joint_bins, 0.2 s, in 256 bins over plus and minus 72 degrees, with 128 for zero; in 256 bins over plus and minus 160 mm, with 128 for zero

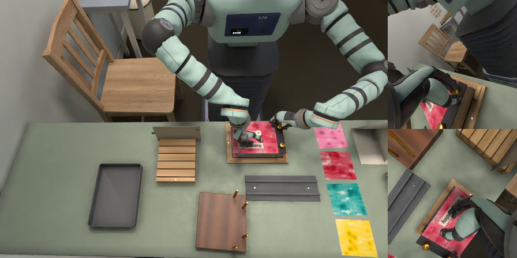R joints 126 44 -117 97 135 -46 173, 549 1 91, 17 80 -57, -12 -56 -82, 35, tips 12 15 104, 20 63 105, 5 62 105. L joints 74 52 -50 97 138 -98 -31, 479 101 74, 0 1 -100, 46 89 1, 10, tips 12 -27 104, 20 -49 105, 5 -51 106. Torso joints 152. Base. Camera 892 -164 883, -45 -6 -89, -2 100 -5

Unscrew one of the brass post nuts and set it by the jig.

128 128 128 128 128 128 128 127 128 128 128 128 128 128 128 128 128 121 138 130 147 98 157 163 0 128 127 128 128 128 128 128 129 127 128 128 128 128
